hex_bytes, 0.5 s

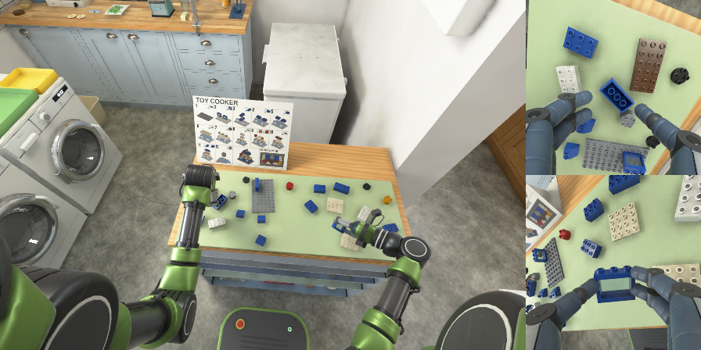R 280 796 329, -31 78 55, 81 51 -27, 36, tips 0 -25 145, 12 28 147, -12 28 147. L -190 795 451, 0 100 0, -14 0 99, 50, tips 0 34 146, 12 -33 147, -12 -33 146. Base. Camera 902, 0 83 56, 100 0 0

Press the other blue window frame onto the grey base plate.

6D96868839E29D2479D558008008008008008008008008008008008008008008009A9800800800800800800800800800800800800
